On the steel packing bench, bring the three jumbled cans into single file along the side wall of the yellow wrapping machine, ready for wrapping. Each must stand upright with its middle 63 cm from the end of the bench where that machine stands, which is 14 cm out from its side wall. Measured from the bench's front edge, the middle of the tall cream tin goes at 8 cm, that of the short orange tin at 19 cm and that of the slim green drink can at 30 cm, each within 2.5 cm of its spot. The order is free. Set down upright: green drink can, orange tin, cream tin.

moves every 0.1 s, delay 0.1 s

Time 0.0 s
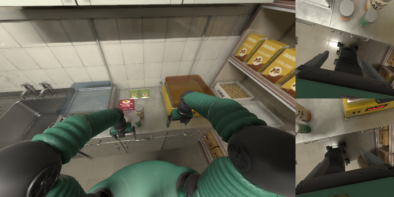C549 R548653325500600500599500514110e547544258 L464666311500600500599500514110e453546253

R500499499 L500499499
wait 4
R487504504502499500500e503501506 L490498493
R474510511503498500500 L479498487
R462516518505498501500 L467499480
R453519522507496502500 L459500476
R449521525509495502500 L455499474
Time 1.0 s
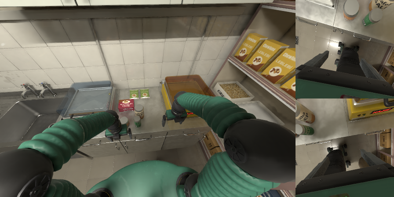C549 R539657330500600503599500516110e547545263 L456666306500600500599500513110e450545249

R448521525511495502500 L455498474
R449521525512495503500 L457498474
R449521525512494503500 L461499476
R449521525512494504500 L470499481
R449521525511494504500 L479499487
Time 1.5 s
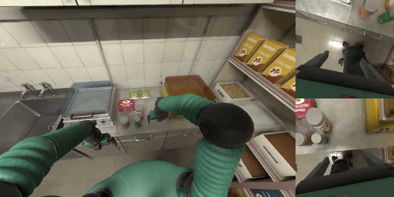C549 R514669344496598520597499524110e540550276 L434666294501600501599499513110e448543239

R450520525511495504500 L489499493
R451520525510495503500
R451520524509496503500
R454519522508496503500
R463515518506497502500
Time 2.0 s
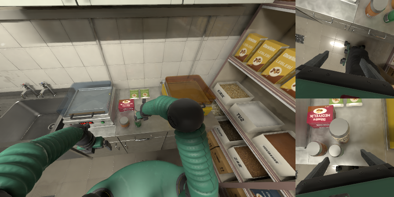C549 R486682358488593536594500533110e521562289 L429666291500600500599500514110e448543238

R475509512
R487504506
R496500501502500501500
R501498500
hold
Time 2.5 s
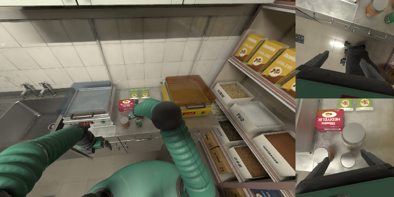C549 R477686362486591539594500535110e516566290 L429666291500600500599500514110e448543238

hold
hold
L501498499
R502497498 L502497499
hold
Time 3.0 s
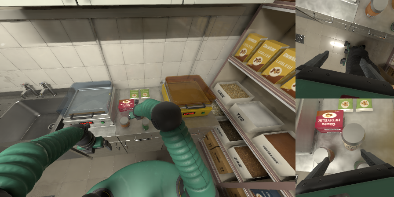C549 R477686363485591540594500535110e515566290 L429666291500600500599500514110e448543238

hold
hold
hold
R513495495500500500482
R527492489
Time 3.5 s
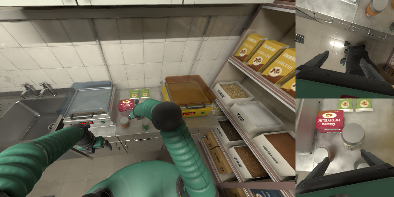C549 R478685362485591540594500535110e516566290 L429666291500600500599500514110e448543237

R540496483 L502498498
R546506481
R534526486
R516542493
R504546498
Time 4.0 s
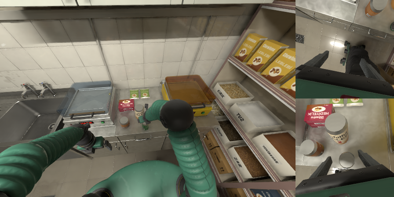C549 R494691356485590540594500535092e521562289 L429665291500600500599500514110e447543238

R500539500
R500528500
R501517498
R502507498
hold
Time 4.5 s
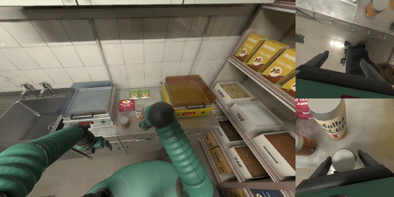C549 R495708355486591540594500535092e513574296 L429666291500600500599500514110e448543237

R500499499
R500499499500500500460
R501499499500500500460
R501499499500500500460
R501498499500500500467
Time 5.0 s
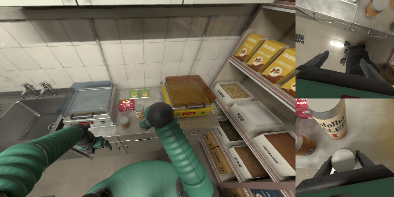C549 R495708355486591540594500535070e512575296 L429666291500600500599500514110e448543237

hold
hold
hold
hold
R501487499
R501477499
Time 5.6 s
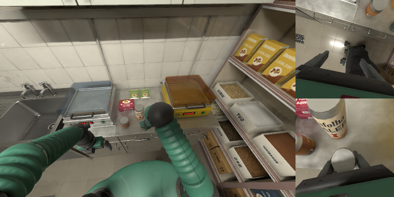C549 R495708355486591539594500535061e512574296 L429666291500600500599500514110e448543237

R500470499
R501471499
R501480499
hold
hold
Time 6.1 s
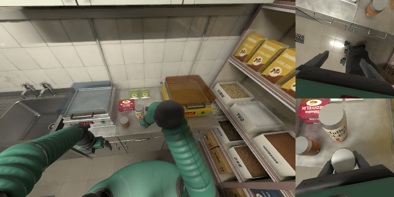C549 R495696355486591540594500535061e518566292 L429666291500600500599500514110e448543237

R501498500
hold
R506497503
R514497511500502500500
R524497523500504500500
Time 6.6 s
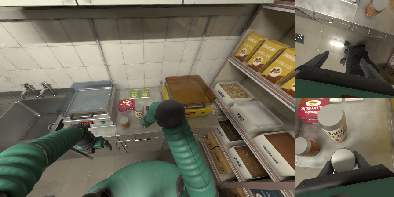C549 R497697356486591540594499534061e518566292 L429666291500600500599500514110e448543237

R531498533500506501500
R532498541500508501500
R528497546501509500500
R521496549501510500500
R514496550501511500500
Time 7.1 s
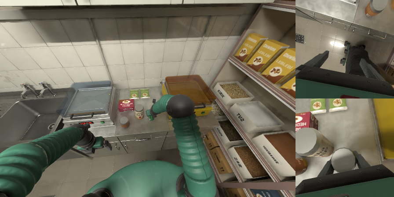C549 R510697376491591541598500522061e530571302 L429666290500600500599500514110e448543237

R508497551501511500500
R504497552501510500500
R502497552501509500500
R498497551501509501500
R497501546502507501500
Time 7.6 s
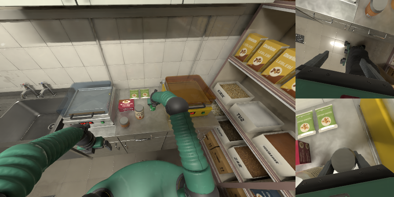C549 R514697403499591541600499504061e533586313 L429666290500600500599500514110e448543237

R496508539502505500500
R497514527502503500500
R497518514
R498517505
R499513500501500500500
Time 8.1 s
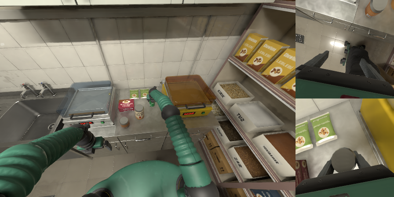C549 R513704418501591542600500497061e531610319 L429666290500600500599500514110e448543236

R499506498
hold
hold
R500497498
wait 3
R500497498
R499496497
hold
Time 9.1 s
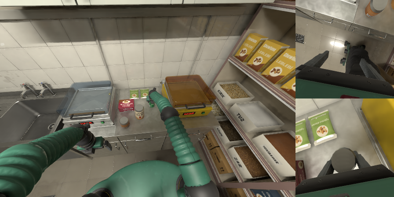C549 R513708419501591542600500497061e531615320 L429666290500600500599500514110e448543237

hold
hold
R501498498500500500531
hold
hold
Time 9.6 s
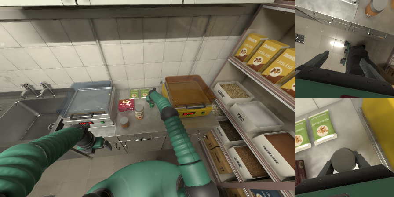C549 R513708419501591542600500497069e530614320 L429666290500600500599500514110e448543237

hold
hold
hold
hold
hold
R500485499
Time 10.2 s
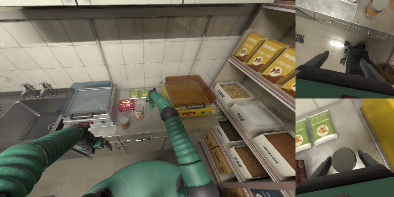C549 R513708419501591542600500497092e530614320 L429666290500600500599500514110e448543237

R500470499
R500455498
R500447496499499500500
R493445491499497500500
R485450483498495500509e502465490
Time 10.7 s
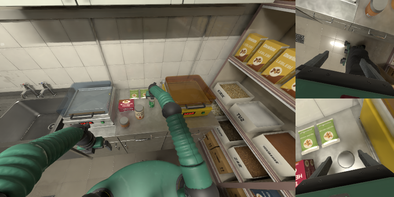C549 R512686418501591542600500498092e531599317 L429666290500600500599500514110e448543237

R472464473497494500500e497468487
R464478466497493500510
R458488461497492499500
R457492460497492499500
R457494460496491500500
